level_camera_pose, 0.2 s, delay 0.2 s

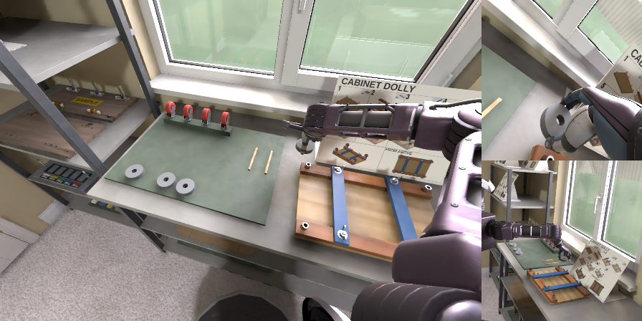R 218 464 471, 0 100 0, 44 0 90, 52, tips 12 9 105, 20 73 105, 5 74 105, -8 35 48, -18 34 43. Base. Head -15 49. Camera 560, 0 75 66, 100 0 0
R555616368500600500544500590052t500500500i500500500m500500500r500500500l500500500 B500500500 E500500

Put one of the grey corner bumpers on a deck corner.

R565611354500600499527501596037t502525496i499487499m500487498 E501500
